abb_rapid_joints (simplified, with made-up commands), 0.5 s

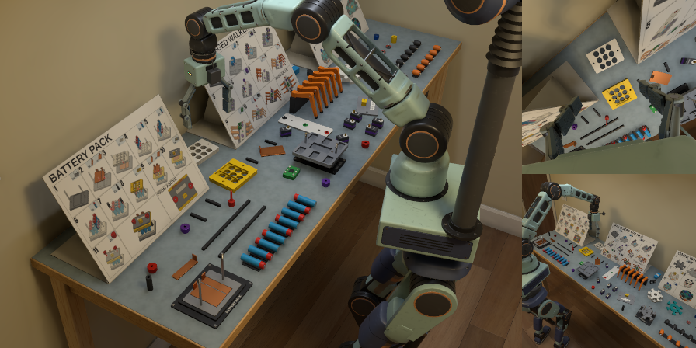R joints 6 45 -15 70 12 67 14, 618 -153 173, -1 0 -100, -58 -82 0, 121. Torso joints 403. Base. Camera 72 1303 1173, 20 -76 -61, -96 -26 1
MoveAbsJ [6.1,44.9,-15.0,69.6,11.6,67.3,13.8], v10, fine, tool0;
g_MoveTo 121.3;
Set_torso [403.4];
Set_base [0.0,0.0,0.0];

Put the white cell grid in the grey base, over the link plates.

MoveAbsJ [11.5,63.7,-11.7,43.4,10.8,73.4,4.6], v300, fine, tool0;
